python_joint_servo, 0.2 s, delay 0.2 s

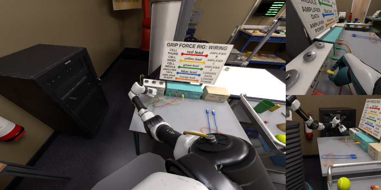R joints 37 5 52 -46 -88 141, 563 -432 48, 45 -38 -81, -64 -76 0, 0, tips 16 36 124, 16 58 125, 7 45 62, -10 43 56, -22 42 51. Torso joints 396. Base. Camera 69 -44 650, 60 -35 -71, -50 -87 1
arm.servo_j([0.642, 0.087, 0.912, -0.805, -1.541, 2.461])
arm.gripper.move(0.000)
arm.move_thumb(0.016, 0.036, 0.124)
arm.move_index(0.016, 0.058, 0.125)
arm.move_middle(0.007, 0.045, 0.062)
arm.move_ring(-0.010, 0.043, 0.056)
arm.move_little(-0.022, 0.042, 0.051)
torso.move(0.396)
base.move(0.000, 0.000, 0.000)

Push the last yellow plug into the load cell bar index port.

arm.servo_j([0.671, 0.089, 0.863, -0.806, -1.532, 2.483])
arm.move_thumb(0.019, 0.057, 0.116)
arm.move_index(0.020, 0.037, 0.116)
arm.move_middle(0.007, 0.046, 0.062)
arm.move_little(-0.021, 0.041, 0.051)
